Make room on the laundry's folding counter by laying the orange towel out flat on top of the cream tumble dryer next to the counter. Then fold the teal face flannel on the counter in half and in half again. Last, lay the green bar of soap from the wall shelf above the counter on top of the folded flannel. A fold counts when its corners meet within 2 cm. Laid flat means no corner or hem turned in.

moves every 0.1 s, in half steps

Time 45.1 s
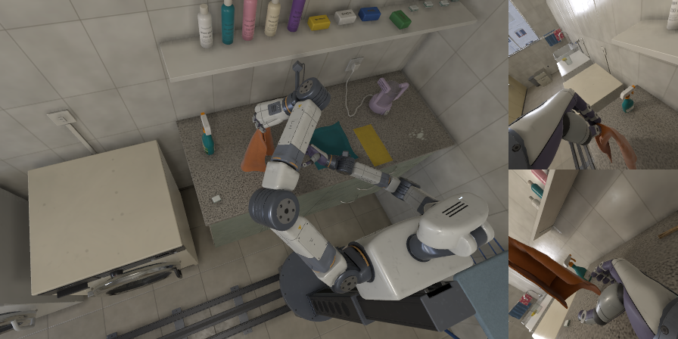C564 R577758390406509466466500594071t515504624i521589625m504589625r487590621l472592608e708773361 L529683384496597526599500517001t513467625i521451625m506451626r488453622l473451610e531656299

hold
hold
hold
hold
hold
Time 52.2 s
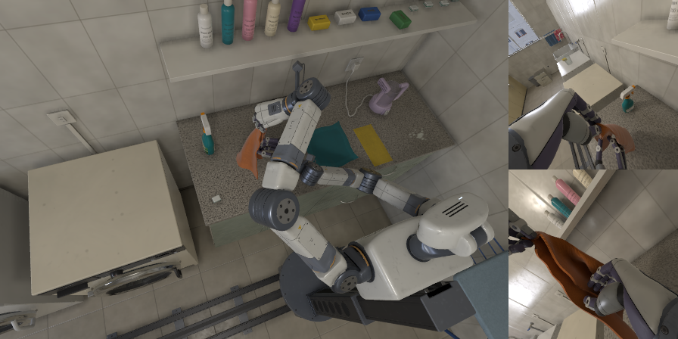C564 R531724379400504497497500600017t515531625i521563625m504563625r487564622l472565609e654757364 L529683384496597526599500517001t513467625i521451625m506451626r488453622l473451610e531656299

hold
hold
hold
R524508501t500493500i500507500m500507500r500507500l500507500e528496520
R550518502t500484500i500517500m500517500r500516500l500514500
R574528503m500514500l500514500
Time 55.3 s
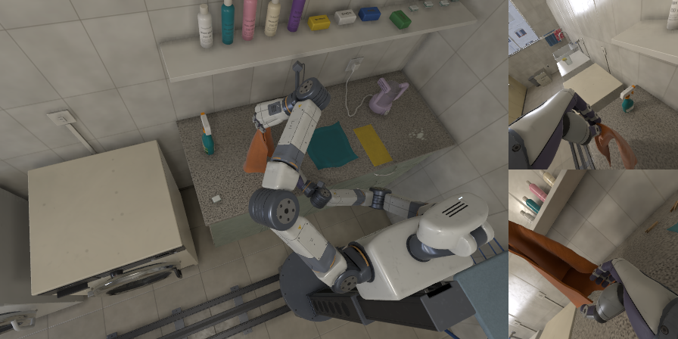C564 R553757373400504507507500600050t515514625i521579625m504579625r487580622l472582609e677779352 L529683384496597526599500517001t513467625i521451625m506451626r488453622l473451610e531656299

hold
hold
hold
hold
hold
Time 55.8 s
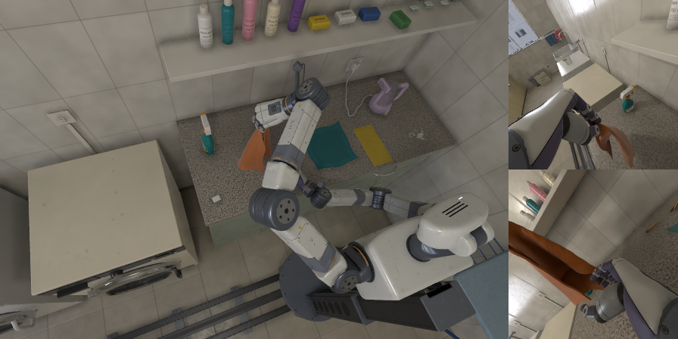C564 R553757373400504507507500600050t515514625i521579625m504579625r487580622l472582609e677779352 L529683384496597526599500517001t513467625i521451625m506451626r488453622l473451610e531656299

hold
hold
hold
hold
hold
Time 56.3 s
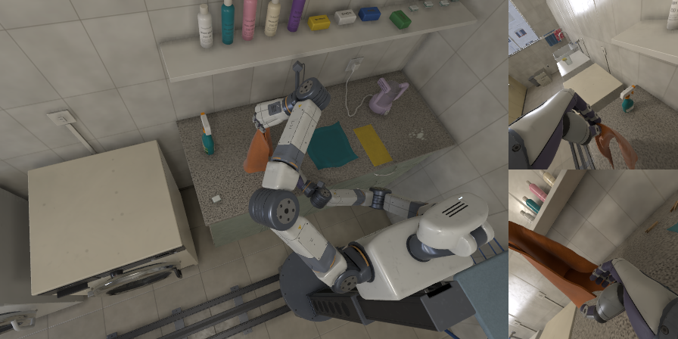C564 R553757373400504507507500600050t515514625i521579625m504579625r487580622l472582609e677779352 L529683384496597526599500517001t513467625i521451625m506451626r488453622l473451610e531656299

hold
hold
hold
hold
hold
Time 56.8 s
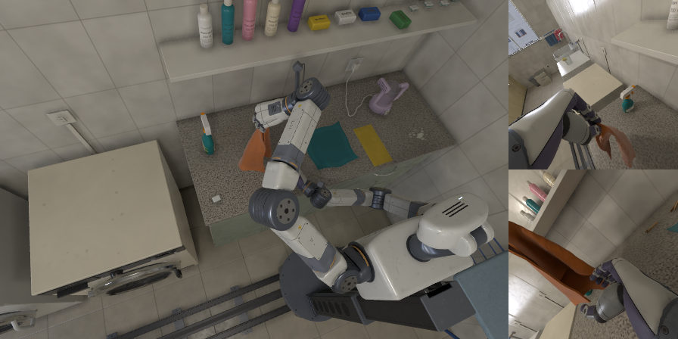C564 R553757373400504507507500600050t515514625i521579625m504579625r487580622l472582609e677779352 L529683384496597526599500517001t513467625i521451625m506451626r488453622l473451610e531656299

hold
hold
hold
hold
hold
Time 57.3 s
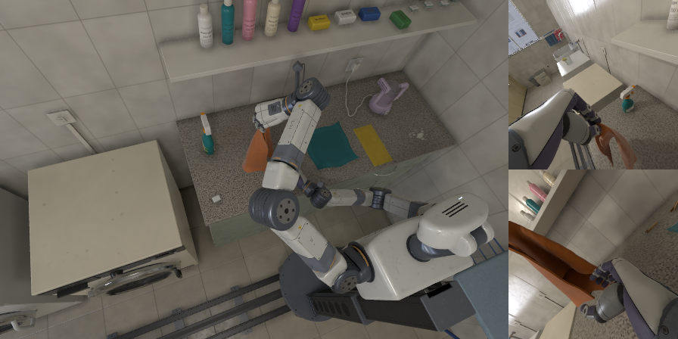C564 R553757373400504507507500600050t515514625i521579625m504579625r487580622l472582609e677779352 L530683384496597526599500517001t513467625i521451625m506451626r488453622l473451610e531656299

hold
hold
hold
hold
hold
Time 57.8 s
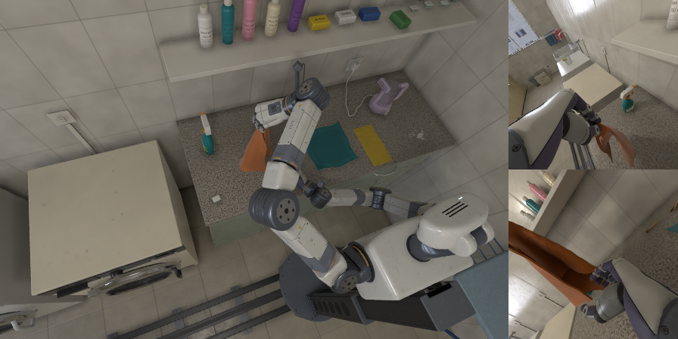C564 R553757373400504507507500600050t515514625i521579625m504579625r487580622l472582609e677779352 L530683384496597526599500517001t513467625i521451625m506451626r488453622l473451610e531656299

hold
hold
hold
hold
hold
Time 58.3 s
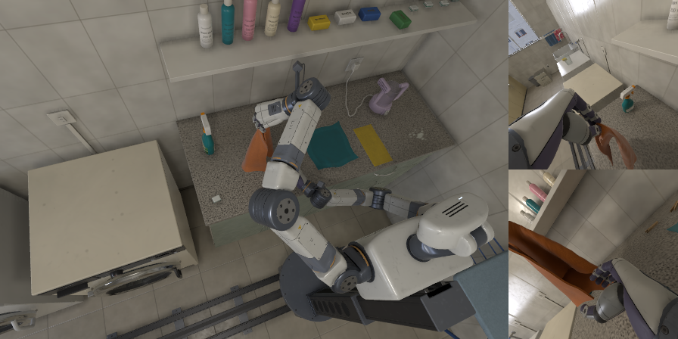C564 R553757373400504507507500600050t515514625i521579625m504579625r487580622l472582609e677779352 L530683384496597526599500517001t513467625i521451625m506451626r488453622l473451610e531656299

hold
hold
hold
hold
hold
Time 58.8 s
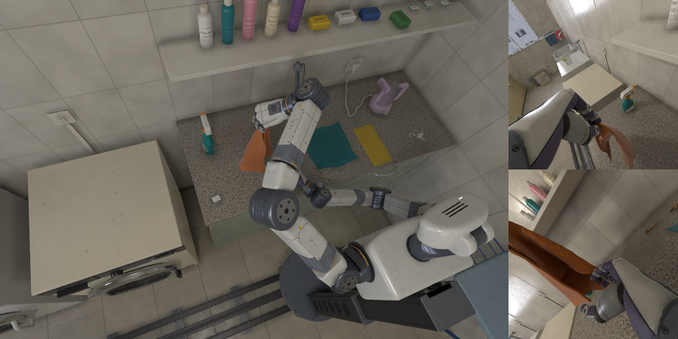C564 R553757373400504507507500600050t515514625i521579625m504579625r487580622l472582609e677779352 L530683384496597526599500517001t513467625i521451625m506451626r488453622l473451610e531656299

hold
hold
hold
hold
hold
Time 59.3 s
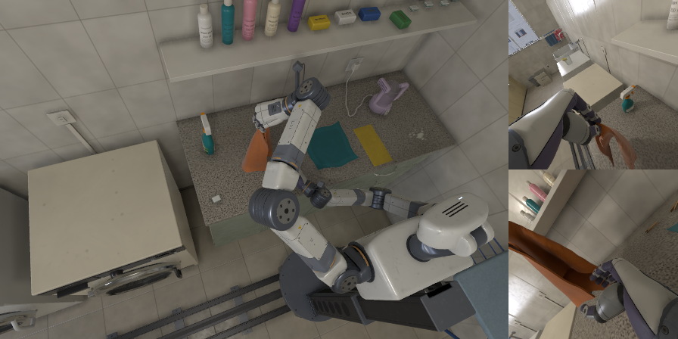C564 R553757373400504507507500600050t515514625i521579625m504579625r487580622l472582609e677779352 L530683384496597526599500517001t513467625i521451625m506451626r488453622l473451610e531656299

hold
R481502504t500506500i500495500m500495500r500495500l500496500
R463502505
R449502508i500495500m500495500r500495500l500496500e454486500
R447504507t500505500i500495500m500495500r500495500l500496500e454476512
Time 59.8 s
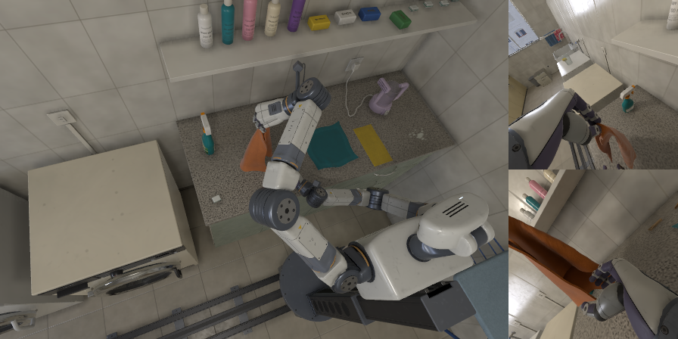C564 R548758374400504507507500600041t515519625i521575625m504575625r487575622l472578609e672778352 L530683384496597525599500517001t513467625i521451625m506451626r488453622l473451610e531656299

R449504508t500504500i500495500m500495500r500495500l500496500e455466522
R457504507t500505500i500496500m500495500r500495500l500496500e460464525
R473502505t500505500i500495500m500495500r500495500l500496500e476474517
Rt500505500i500496500m500495500r500495500l500495500
Rt500505500i500496500m500495500r500495500l500495500
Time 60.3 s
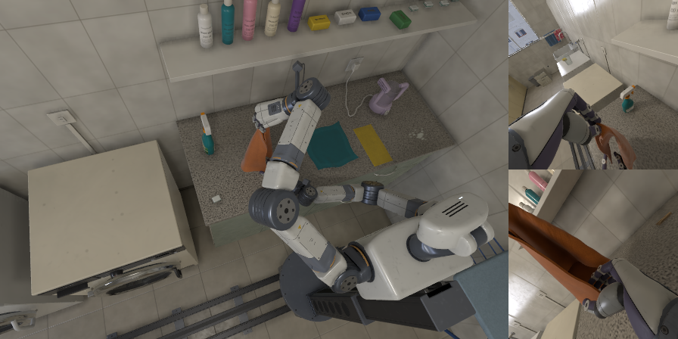C564 R539758375400504507507500600027t515526625i521568625m504567625r487567622l472572609e664772356 L529683384496597526599500517001t513467625i521451625m506451626r488453622l473451610e531656299

Rt500505500i500496500m500495500r500495500l500495500
Rt500505500i500496500m500495500r500495500l500494500
Rt500505500i500495500m500495500r500495500l500494500
Rt500505500i500495500m500495500r500495500l501494500
Rt500505500i500495500m500495500r500495500l501494500
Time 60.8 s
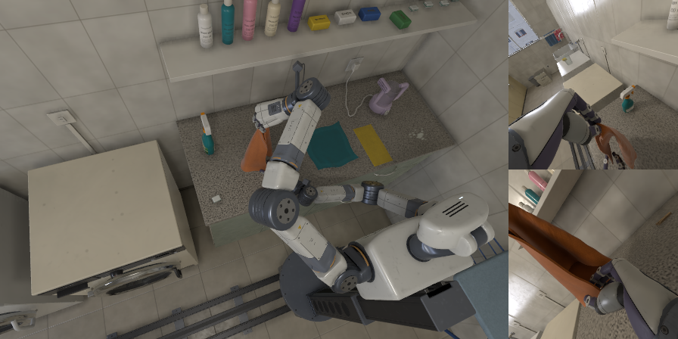C564 R539758375400504507507500600013t516533625i521561625m504560625r487560622l472563610e665772356 L529683384496597525599500517001t513467625i521451625m506451626r488453622l473451610e531656299

Rt499506500i500495500m500495500r500495500l500494500
Rt499506500i500495500m500495500r500495500l500494500
Rt500506500i500495500m500495500r500495500l500494500
Rt500506500i500495500m500495500r500494500l500494500
Rt500508499i500494499m500494499r500494500l500494500
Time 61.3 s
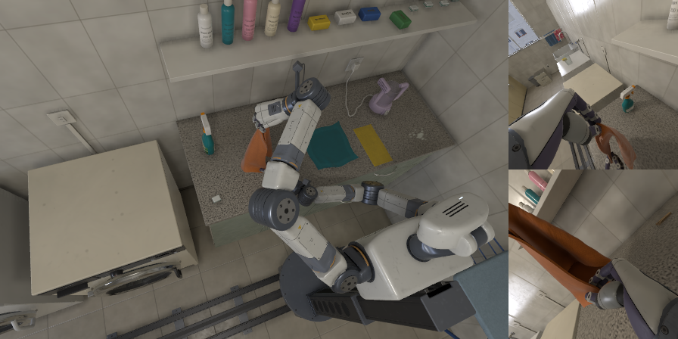C564 R539758375400504507507500600002t515538626i521556626m504554626r487552622l472554610e665772356 L529683384496597526599500517001t513467625i521451625m506451626r488453622l473451610e531656299

Rt500506499i500493499m500493499r500495500l500495499
Rt500504498i500492498m500493498
Rt500511497i499494498m501495498
Rt501526491i498488495m501493496
Rt503537484i498483492m501490494
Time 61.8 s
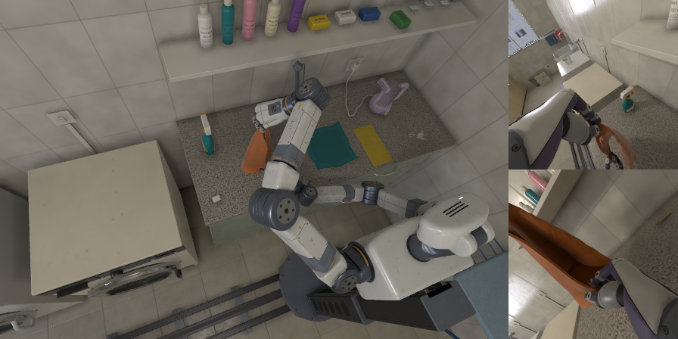C564 R539758375400504507507500600000t516537626i522554626m504551627r487547622l472549609e665772356 L529683384496597526599500517001t513467625i521451625m506451626r488453622l473451610e531656299

Rt504539481i498479490m501488493
Ri497479491m502489494
Ri493480491
Ri497479491
Ri498477490
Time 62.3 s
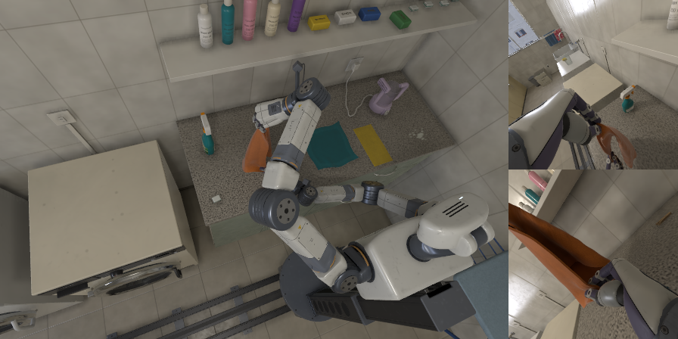C564 R539758375400504507507500600000t518542625i523556627m505550626r487547622l472549609e665772356 L530683384496597526599500517001t513467625i521451625m506451626r488453622l473451610e531656299

hold
hold
hold
hold
hold
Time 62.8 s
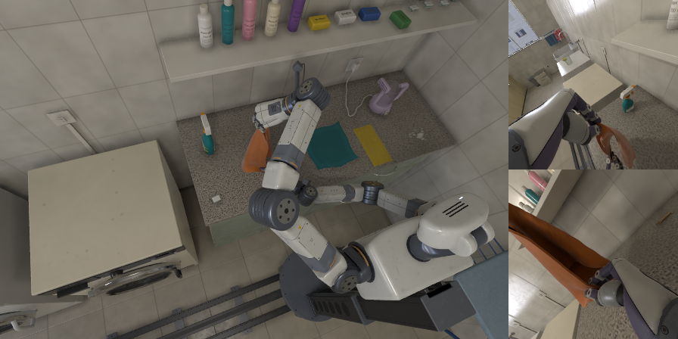C564 R539758375400504507507500600000t518542625i523556627m505550626r487547622l472549609e665772356 L530683384496597526599500517001t513467625i521451625m506451626r488453622l473451610e531656299

hold
hold
hold
hold
hold
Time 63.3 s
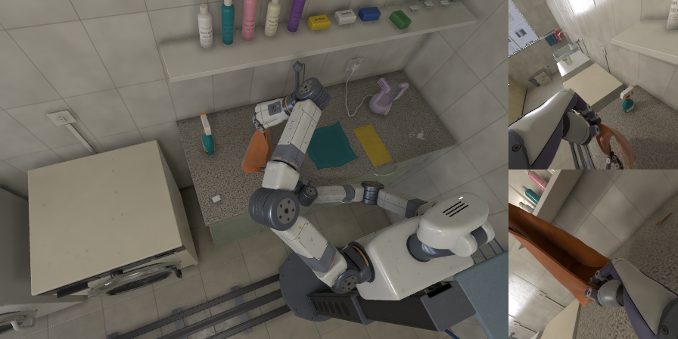C564 R539758375400504507507500600000t518542625i523556627m505550626r487547622l472549609e665772356 L530683384496597526599500517001t513467625i521451625m506451626r488453622l473451610e531656299

hold
hold
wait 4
R519498508503500490500e519486529 L500508500500500498500
R542496519507498481500e540474551 L498518500502498496500
R567494531510496469500e562464568 L498528500503498494500
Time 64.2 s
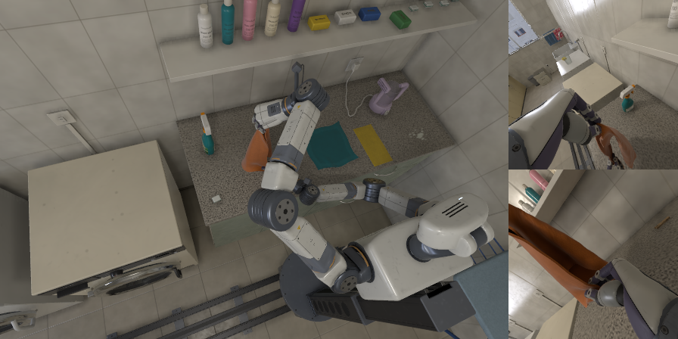C564 R541758376401507507507499600000t518542625i523556627m505550626r487547622l472549609e668770360 L529684384496597526599499517001t513467625i521451625m506451626r488453622l473451610e531657299

R578494534511494463500e572458568 L500534500503496492500
R584490537511496459500e576450568 L500536498503496490500
R584486539512496457500e572440566 L498536498503496490500
R582480539512494457500e569432563 L496536498503498490500
R580472540513494459500e565424559 L496536499503496490500
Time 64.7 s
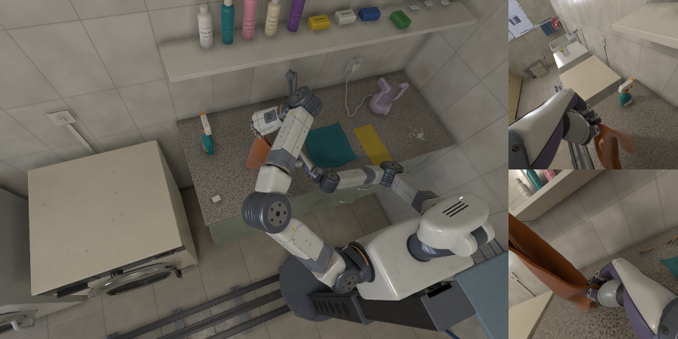C564 R562757385408540506501487599000t518542625i523557627m505550626r487547622l472549609e685758376 L529693384502596528598492520001t513467625i521451625m506451626r488453622l473451610e527660298

R579462542513494459500e562416554 L496536499503496490500
R577452542511496459500e556410548 L500536500503496492500
R577442544512496457500e553402543 L498538498503498492500
R573438544512496457500e546402536 L498538498505496491500
R567436541514494457500e541400529 L496536498505496491500
